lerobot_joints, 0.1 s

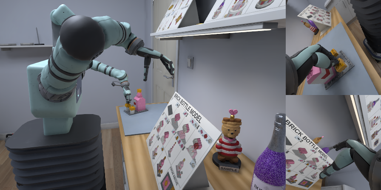R joints 122 87 -80 135 -148 124 -142, 413 -264 383, 16 -27 -95, 93 -27 24, 81, tips 13 -10 103, 18 89 104, 3 89 105. L joints 13 94 -27 114 134 -55 -47, 364 347 80, 0 0 -100, -33 94 0, 0, tips 11 -43 102, 18 -39 104, 3 -40 103. Torso joints 270. Base. Camera 228 -883 504, 19 94 -29, 98 -20 -2
{"right_j1.pos": 121.6, "right_j2.pos": 86.7, "right_j3.pos": -80.4, "right_j4.pos": 134.7, "right_j5.pos": -147.9, "right_j6.pos": 123.9, "right_j7.pos": -141.5, "right_grip.pos": 100, "right_thumb_x.pos": 12.7, "right_thumb_y.pos": -10.3, "right_thumb_z.pos": 103.3, "right_index_x.pos": 17.8, "right_index_y.pos": 89.0, "right_index_z.pos": 104.3, "right_middle_x.pos": 3.4, "right_middle_y.pos": 89.5, "right_middle_z.pos": 105.3, "left_j1.pos": 13.4, "left_j2.pos": 93.6, "left_j3.pos": -27.0, "left_j4.pos": 113.6, "left_j5.pos": 133.8, "left_j6.pos": -54.9, "left_j7.pos": -47.0, "left_grip.pos": 0, "left_thumb_x.pos": 11.4, "left_thumb_y.pos": -43.2, "left_thumb_z.pos": 101.5, "left_index_x.pos": 17.6, "left_index_y.pos": -38.6, "left_index_z.pos": 103.7, "left_middle_x.pos": 3.2, "left_middle_y.pos": -40.2, "left_middle_z.pos": 103.4, "t1.pos": 269.6, "forward.pos": 0.0, "left.pos": 0.0, "turn_left.pos": 0.0}

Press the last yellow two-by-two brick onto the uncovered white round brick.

{"right_j1.pos": 121.6, "right_j2.pos": 86.7, "right_j3.pos": -80.4, "right_j4.pos": 134.7, "right_j5.pos": -147.9, "right_j6.pos": 123.9, "right_j7.pos": -141.5, "right_grip.pos": 100, "right_thumb_x.pos": 12.6, "right_thumb_y.pos": -10.2, "right_thumb_z.pos": 103.3, "right_index_x.pos": 17.8, "right_index_y.pos": 89.0, "right_index_z.pos": 104.3, "right_middle_x.pos": 3.4, "right_middle_y.pos": 89.4, "right_middle_z.pos": 105.3, "left_j1.pos": 13.3, "left_j2.pos": 93.0, "left_j3.pos": -27.3, "left_j4.pos": 113.4, "left_j5.pos": 133.1, "left_j6.pos": -54.8, "left_j7.pos": -47.1, "left_grip.pos": 0, "left_thumb_x.pos": 18.5, "left_thumb_y.pos": -73.5, "left_thumb_z.pos": 79.0, "left_index_x.pos": 14.6, "left_index_y.pos": -16.1, "left_index_z.pos": 90.0, "left_middle_x.pos": 4.4, "left_middle_y.pos": -29.1, "left_middle_z.pos": 97.5, "t1.pos": 269.5, "forward.pos": 0.0, "left.pos": 0.0, "turn_left.pos": 0.0}
